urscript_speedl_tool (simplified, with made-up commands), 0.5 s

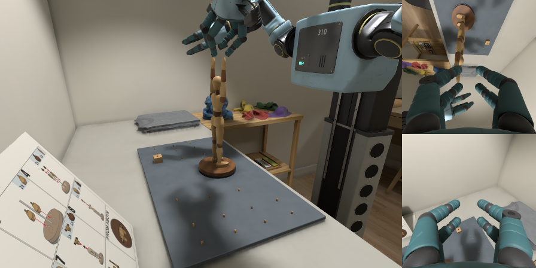R -40 -30 813, -92 38 7, 7 0 100, 29, tips 19 -23 131, 19 23 131, -19 23 131, -19 -23 131. L 47 -21 604, -24 81 53, -91 0 -42, 23, tips 18 20 131, 19 -20 131, -19 -19 131, -19 20 131. Base. Camera 1165, -1 34 94, 100 2 0

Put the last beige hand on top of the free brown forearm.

right: speedl(in_tool([-0.005, 0.137, 0.065, -0.23, -0.45, 0.14]), a=5)
right: rq_move(188)
right: set_thumb([0.000, 0.000, 0.000])
right: set_index([0.000, 0.000, 0.000])
right: set_middle([0.000, 0.000, 0.000])
right: set_ring([0.000, 0.000, 0.000])
left: speedl(in_tool([-0.141, -0.066, 0.108, -0.27, 0.22, -0.43]), a=5)
left: rq_move(201)
left: set_thumb([0.000, 0.000, 0.000])
left: set_index([0.000, 0.000, 0.000])
left: set_middle([0.000, 0.000, 0.000])
left: set_ring([0.000, 0.000, 0.000])
set_base([0.000, 0.000, 0.000])
